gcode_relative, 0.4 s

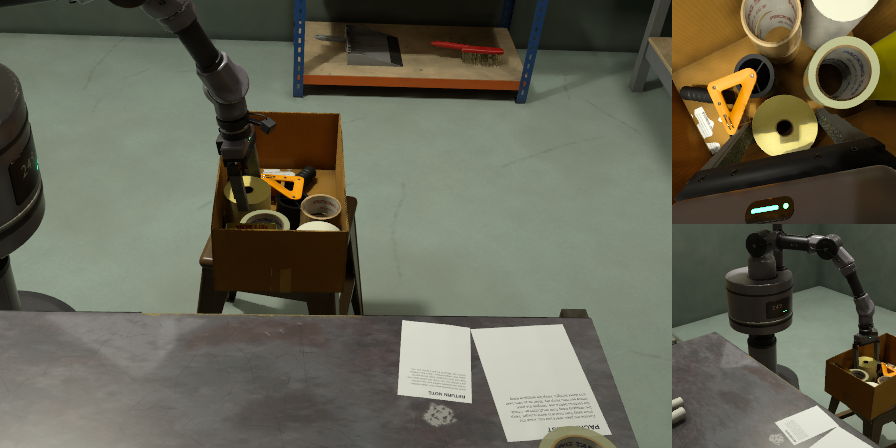R 549 222 559, 17 -3 -99, -17 -98 0, 110. Camera 629 -1285 1697, 6 77 -63, 100 -3 5

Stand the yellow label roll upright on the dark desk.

G91 G1 X0.7 Y-0.4 Z-9.9
